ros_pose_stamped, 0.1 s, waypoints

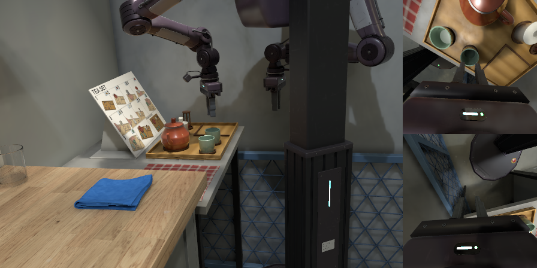R 284 -105 132, 0 0 -100, -67 74 0, 24. L 348 141 133, 0 1 -100, 100 -10 0, 24. Base. Camera -1028 701 515, 89 -33 -30, -37 -93 -7
right_pose: {position: {x: 0.2839, y: -0.1055, z: 0.1324}, orientation: {x: 0.358, y: -0.934, z: 0.001, w: 0.002}}
right_gripper: {position: 0.0244}
left_pose: {position: {x: 0.3478, y: 0.1413, z: 0.1333}, orientation: {x: -0.741, y: -0.671, z: -0.001, w: 0.003}}
left_gripper: {position: 0.0236}
base: {forward: 0.0000, left: 0.0000, turn_left: 0.000}

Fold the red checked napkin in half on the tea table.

right_pose: {position: {x: 0.2847, y: -0.1053, z: 0.1329}, orientation: {x: 0.358, y: -0.934, z: 0.001, w: 0.002}}
left_pose: {position: {x: 0.3479, y: 0.1411, z: 0.1332}, orientation: {x: -0.741, y: -0.671, z: -0.001, w: 0.002}}
base: {forward: -0.0006, left: 0.0011, turn_left: 0.018}
